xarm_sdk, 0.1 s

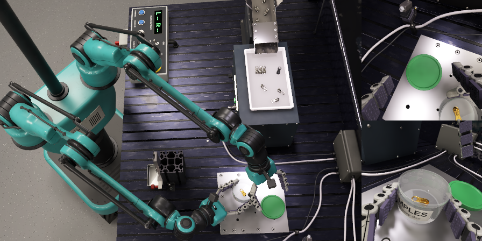R 799 188 34, 17 93 -32, 98 -17 1, 73. L 892 226 87, 51 -9 -86, -18 -98 0, 100. Camera 1029 -183 1463, -37 27 -89, 71 70 -8
right.set_servo_cartesian([799.0, 187.9, 33.7, 179.0, -71.0, 80.9])
right.set_gripper_position(539)
left.set_servo_cartesian([891.7, 226.4, 87.3, -179.8, -30.9, -10.7])
left.set_gripper_position(732)

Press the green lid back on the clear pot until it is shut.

right.set_servo_cartesian([799.1, 188.0, 33.2, 179.4, -71.0, 80.6])
right.set_gripper_position(496)
left.set_servo_cartesian([896.8, 225.9, 67.9, -179.8, -31.0, -10.7])
